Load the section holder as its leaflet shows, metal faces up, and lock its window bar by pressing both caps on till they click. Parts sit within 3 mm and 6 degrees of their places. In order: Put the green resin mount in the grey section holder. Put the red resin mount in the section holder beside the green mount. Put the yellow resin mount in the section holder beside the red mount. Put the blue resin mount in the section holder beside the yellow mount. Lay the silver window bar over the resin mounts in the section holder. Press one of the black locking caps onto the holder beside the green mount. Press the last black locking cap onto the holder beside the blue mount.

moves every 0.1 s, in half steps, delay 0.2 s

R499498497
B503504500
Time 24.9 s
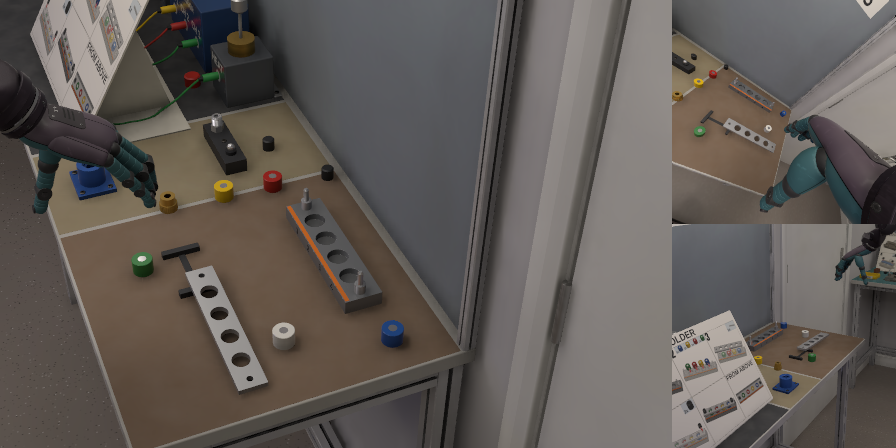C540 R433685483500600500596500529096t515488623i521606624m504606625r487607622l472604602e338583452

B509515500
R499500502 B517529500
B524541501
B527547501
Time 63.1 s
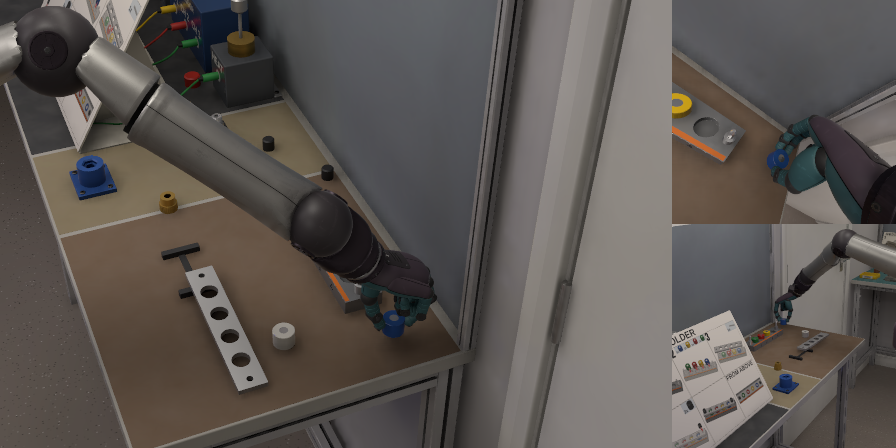C540 R522744496500600500592500539023t515527624i524565625m507565625r490540561l479541555e423649502

hold
hold
Rr499501498l500501498
R498494499
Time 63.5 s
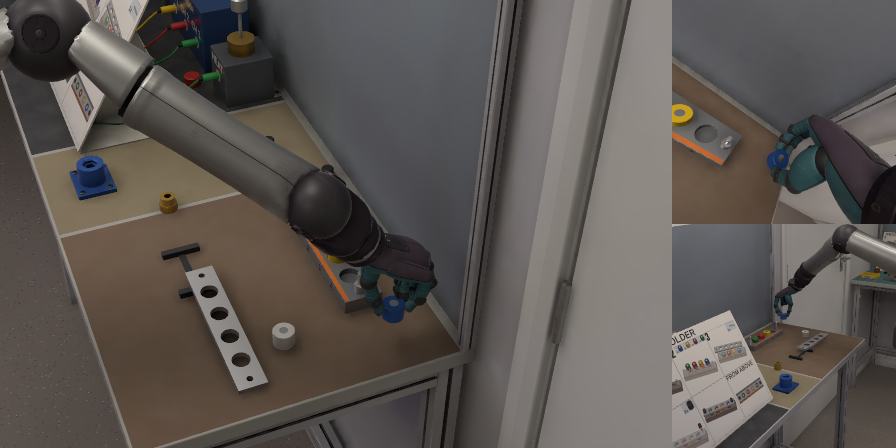C540 R522739496500600500592500539023t515527624i524565625m506565625r490541558l479541553e422645503

R497480501
R493464508r500502499
R481452529
R464452553e468448535
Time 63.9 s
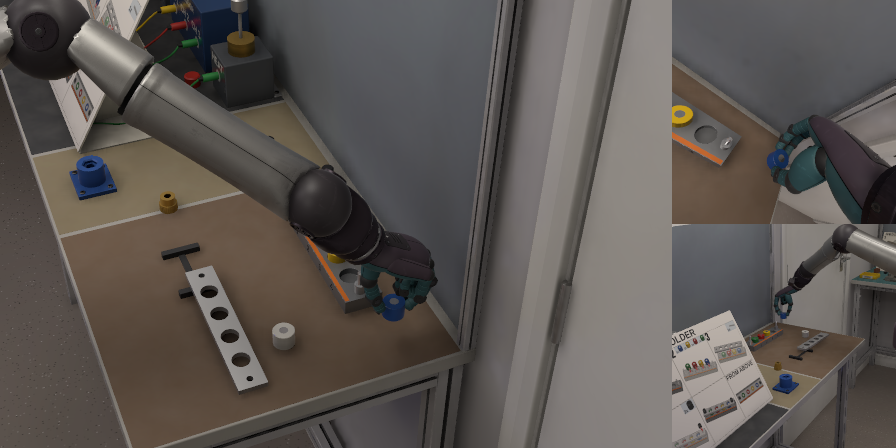C540 R522737496500600500592500539023t515527624i524565625m506565625r490542556l478542551e421645503

R449464578
R441480594
R439492599
R444500597
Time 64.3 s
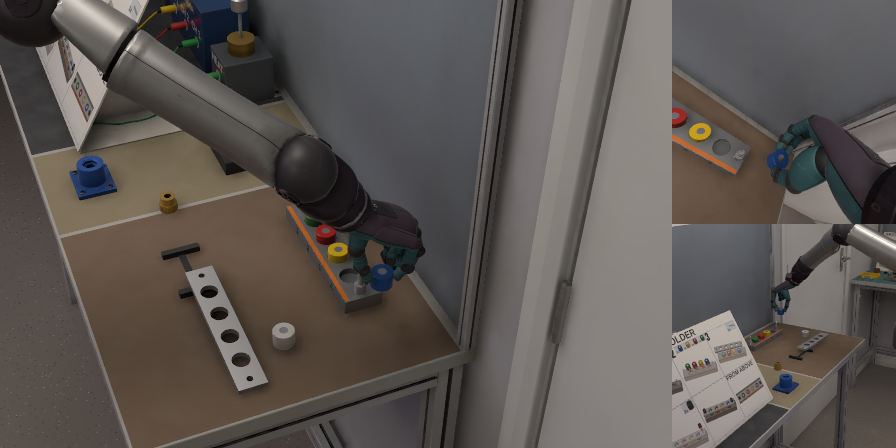C540 R516730505500600501592499539023t515527624i524565625m506565625r490543556l478542551e417637508

R458512576
R471522553
R484522526
hold
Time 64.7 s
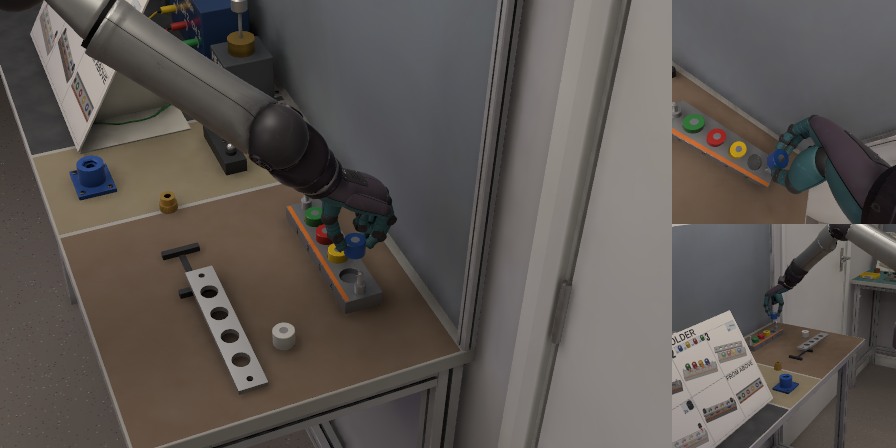C540 R509731520500600500592499539023t515527624i524565625m506565625r490543556l478542551e411632517

hold
R496500499
hold
hold
R501516498
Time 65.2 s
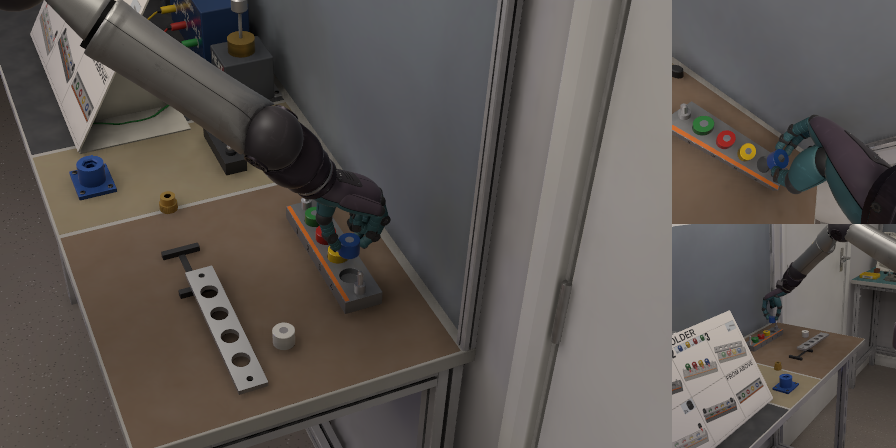C540 R507734522500600500592500539023t515527624i524565625m506565625r490543556l478542551e410633519

R501534498
R503550499
R503552497
R501546498
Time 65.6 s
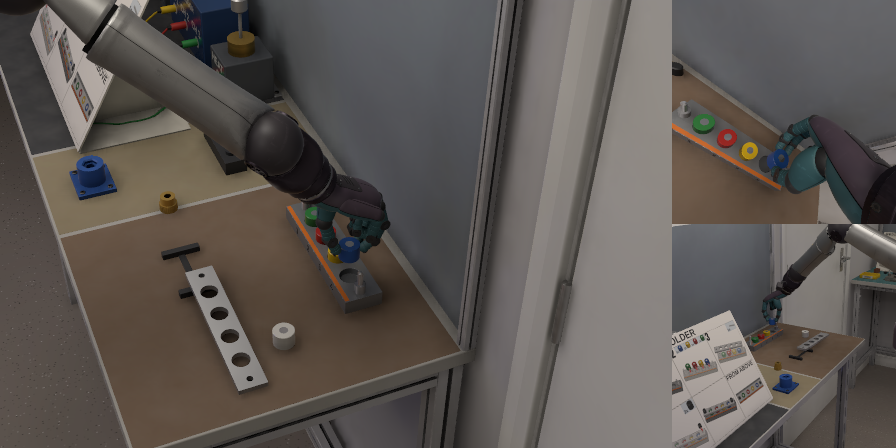C540 R507737522500600500592500539023t515527624i524565625m506565625r490543556l478542551e411634519

R500536500
R500528500
R501522498
R499516497
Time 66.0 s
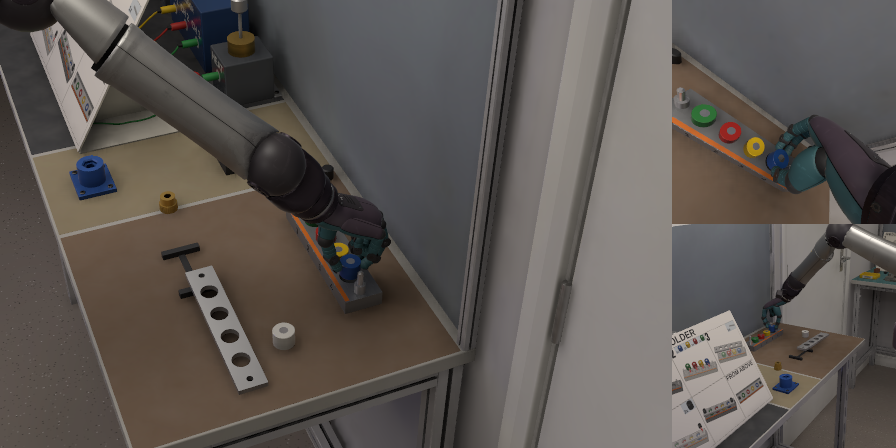C540 R508743522500600500592500539023t515527624i524565625m506565625r490543556l478542551e413639519

hold
hold
hold
R498500499t501511498i499494499m500495498
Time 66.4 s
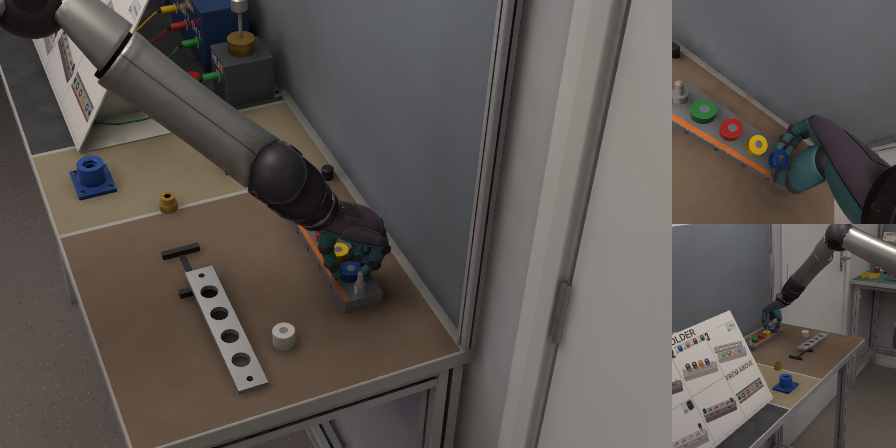C540 R508747522500600500592500539023t515526624i524564625m506564625r490543556l478542551e414641518

R498502499t500504499i500498499m500498499e505502493
R498500499t500499500i500501500m500501500
R498494499t500497500i500504500m500503500
R498476499t500495500i500505500m500505500
R496454499t500483500i500519500m500519500r500498504l500499504
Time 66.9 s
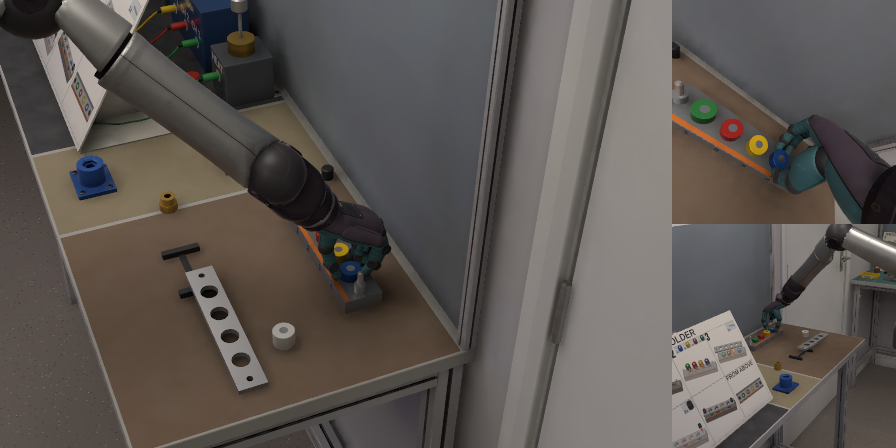C540 R508747522500600500592500539025t515525624i524565625m506565625r490543556l478542551e415641517

R486426491t500486500i500516500m500517500r500499503l500499503
R469412480502500501500t500491500m500512500r500498507l501498506
R439422463i499503500m500503500r500499504l500500503
R411448447504500501500r500500504l500500503
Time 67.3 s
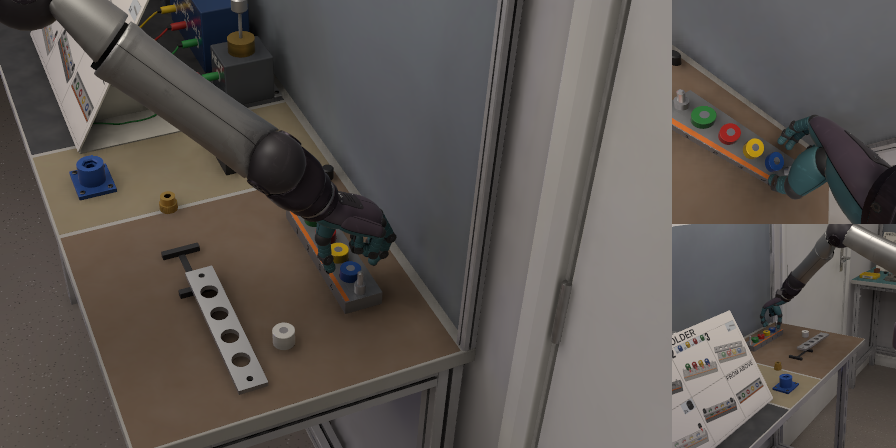C540 R508741522500600500592500539053t515512624i524580626m506581625r490542559l478541553e413637518

R389476437503500503500r500500502l500500502
R380492432503500503500r500500502
R376500431503500503500r500500502
R375504433503498503500r500500502l501500501
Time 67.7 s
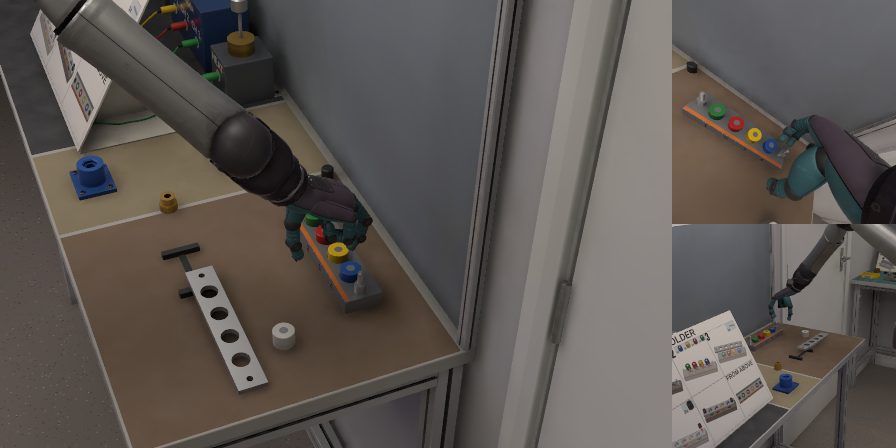C540 R496731516500600502592499539059t515510624i524584626m506584625r490541563l478540557e406622514

R378508438505498504500r500499501
R387516443r500499501
R413530457l500499501
R445542470502500501500
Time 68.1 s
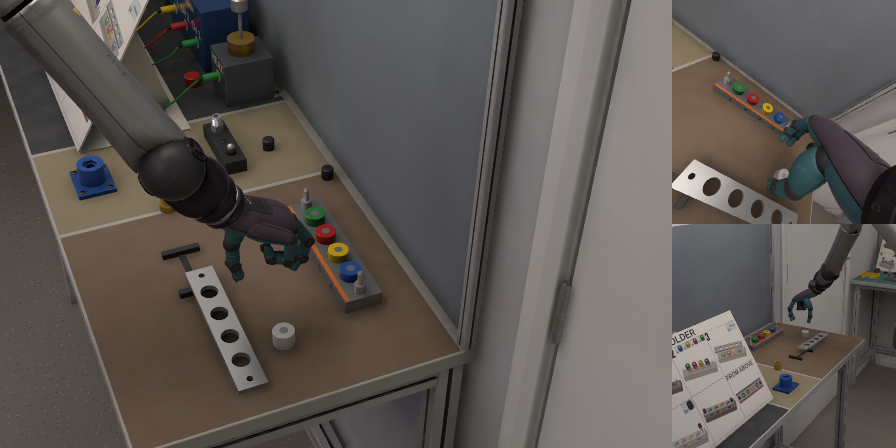C540 R477732505499600504592500539059t515510624i524584626m506584625r490541566l479540559e401612506

R474536484
hold
R495508496
hold
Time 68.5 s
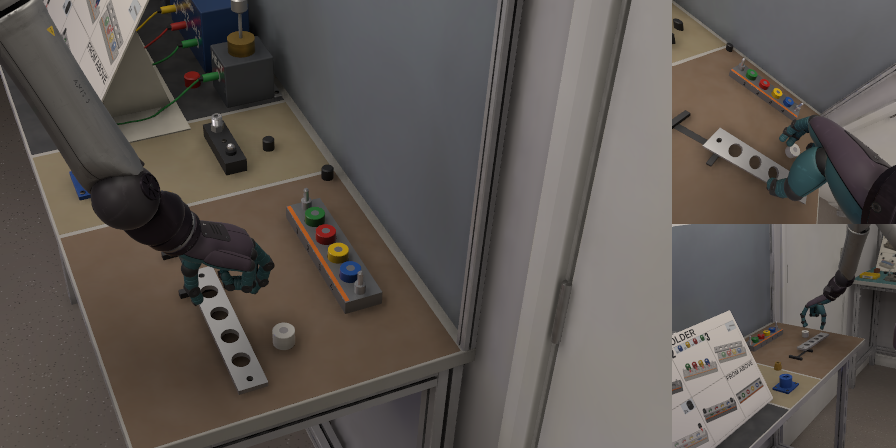C540 R466736500498600505592500540059t515510624i524584626m506584625r490540566l479539560e401611504

hold
hold
R500520500
R500542500
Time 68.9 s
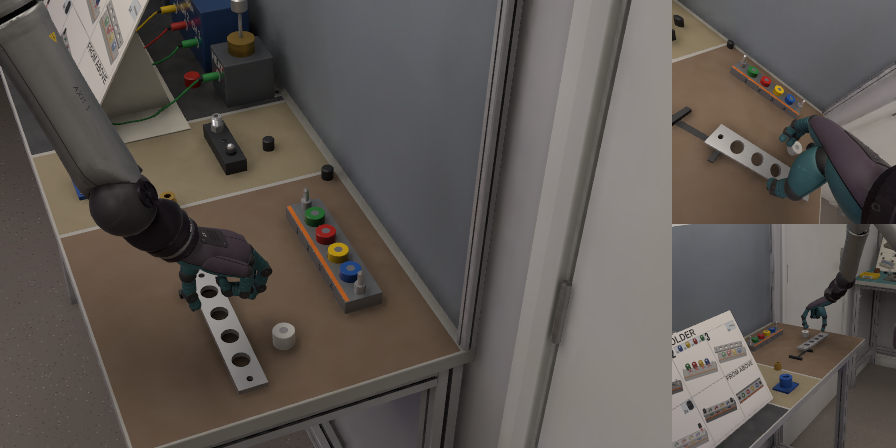C540 R465738499498600505592500539059t515510624i524584626m506584625r490540566l479539560e402612504

R499560502
R499566502
R500556500
R500542500
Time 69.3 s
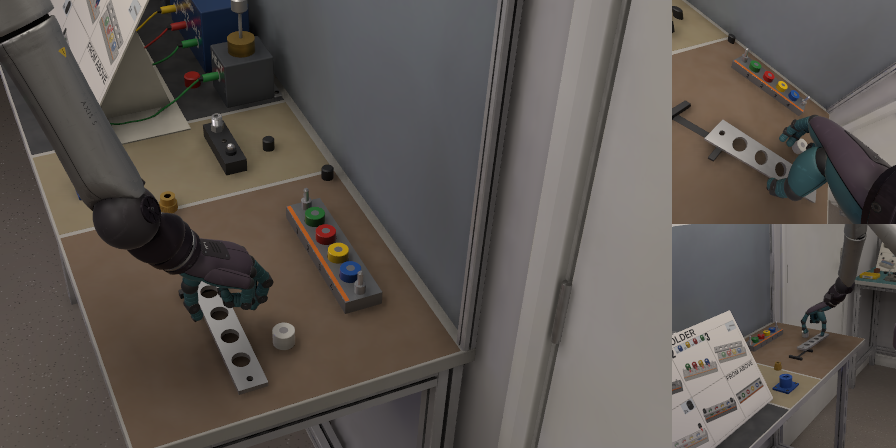C540 R466745499498600505592500539059t515510624i524584626m506584625r490540566l479539560e405616505

R498524499
hold
hold
R499500497
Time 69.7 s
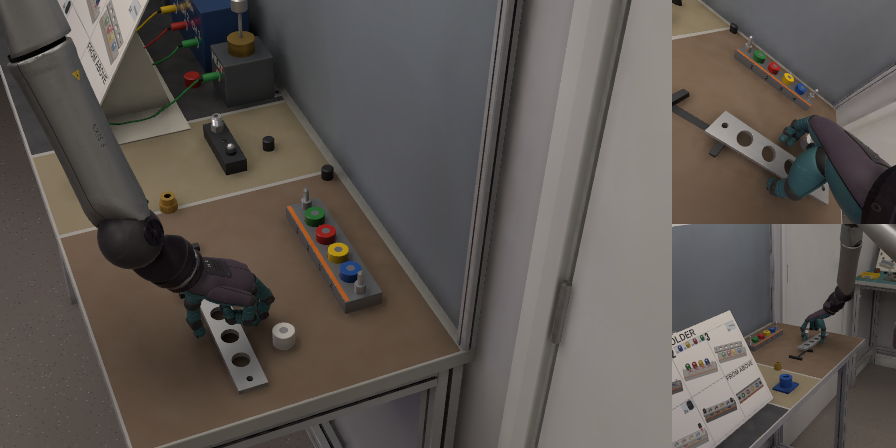C540 R466751500498600505592500539059t515510624i524584626m506584625r490540566l479539560e409622507

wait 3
Rt500505500i500495500m500495500
hold
Rt500505500i500495500m500495500
Rt500504500i500495500m500495500
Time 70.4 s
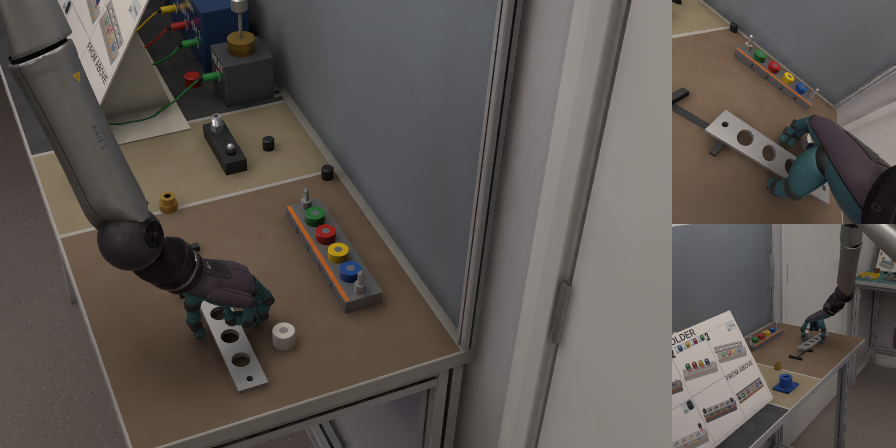C540 R466752500498600505592500539057t515511624i524583626m506583625r490540566l479539560e409623507

Rt500504500i500495500m500495500
Rt500504500i500495500m500495500
Rt500504500i500494500m500495500
Rt500504500i500494500m500495500
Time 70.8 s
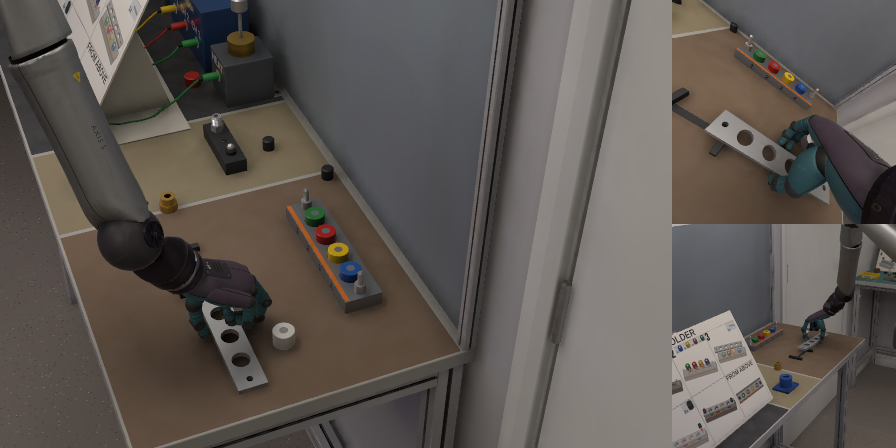C540 R466752500498600505592500539044t515517624i524576626m506576625r490540566l479539560e409623507

Rt500499500i500494500m500495500
Rt500501500i500498500m500499500
Rt501510498i500496498m500497498r500500499l500501499
Rt502520496i499493498m500494497r500500497l501500497
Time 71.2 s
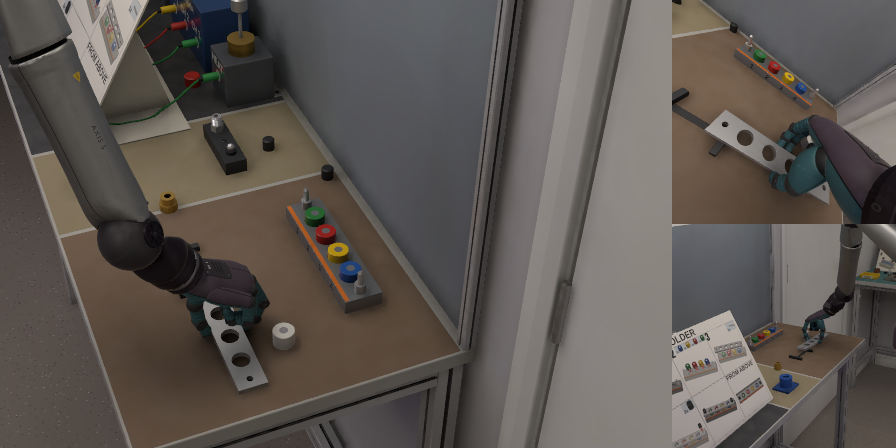C540 R466752500498600505592500539037t515518625i524570626m506571626r490540566l479539560e409623507

R498496499t502524494i499490497m500491496
R500476500t502522495m500491497r500500497l501501497
R501452498i499488497m499490497r500500497l501500497
R499430497r500500497e464446489
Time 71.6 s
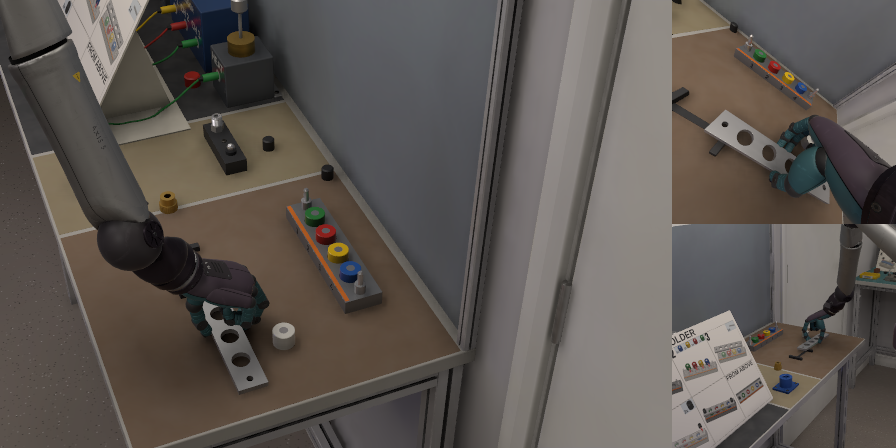C540 R466752500498600505592500539035t515520624i524570625m506570625r490540564l479539557e409623507

R497420497t502522495r500500497l500500498
R497438497
R498462499m500490497r500501497l500500498
hold
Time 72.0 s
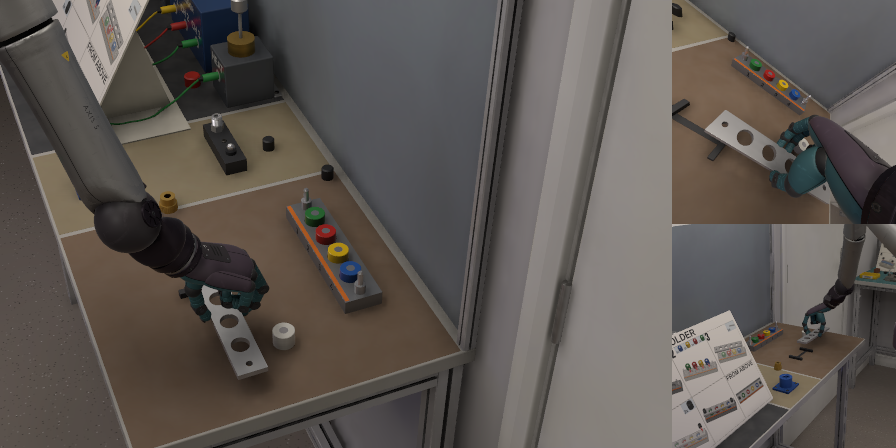C540 R466745499498600505592500539035t515520624i524570625m506570625r490540561l479539555e405616506

Rl500501498
hold
Rr499501499
R500486500
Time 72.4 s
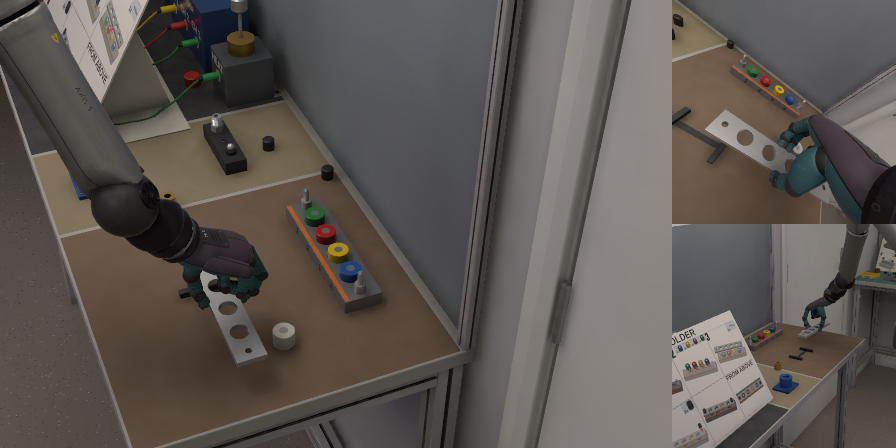C540 R466739499498600505592500539035t515520624i524570625m506570625r490541558l479539553e402612505

R505464504l500501499
R520446522498500499500r500501499
R544440550496500499500
R570448578
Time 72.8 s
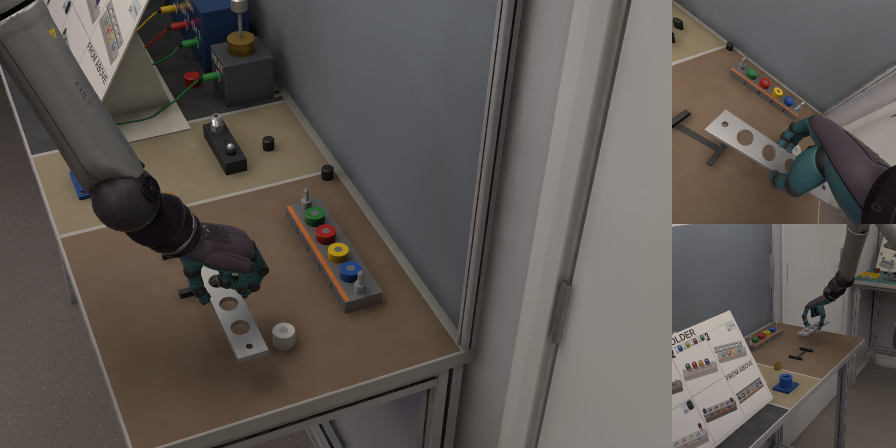C540 R466736500498600505592500539035t515520624i524570625m506570625r490541557l478541551e401611504

R589466595496502499500
R599482605497502497500
R601492610495502496500
R601494610
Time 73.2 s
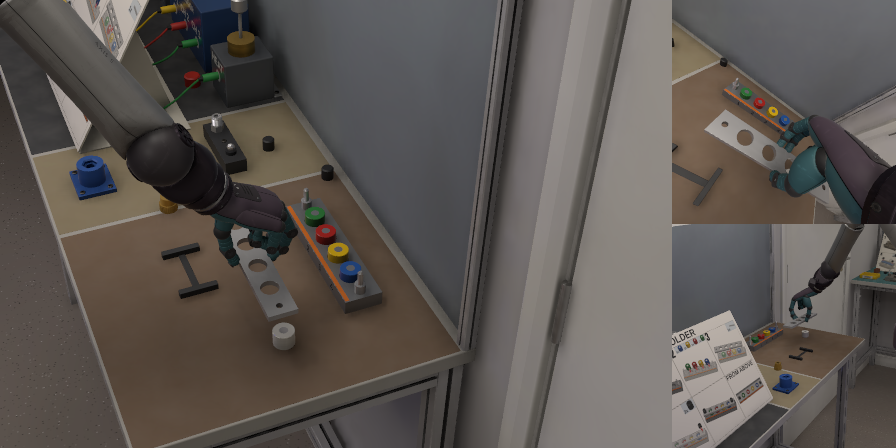C540 R477729512498600503592500539035t515520624i524570625m506570625r490542556l478541551e398609506

R599492609497500497500
R587496596
R568508577499500497500
R545514552
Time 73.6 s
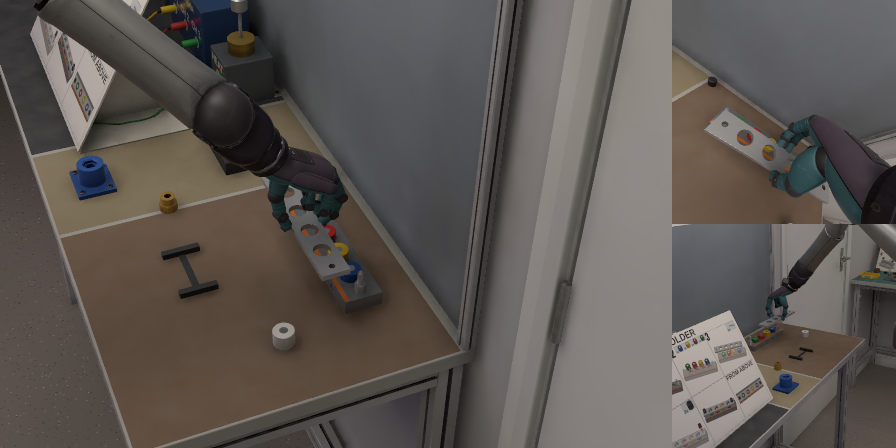C540 R494728529499600501592500539035t515520624i524570625m506570625r490542556l478541551e401619518

hold
hold
hold
hold
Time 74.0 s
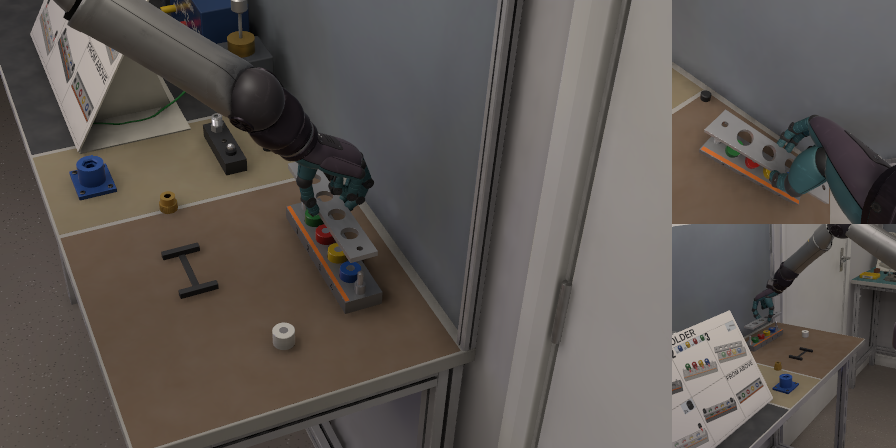C540 R501730537500600500592500539035t515520624i524570625m506570625r490542556l478541551e403629526

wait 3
R499498496
R500498494
hold
hold
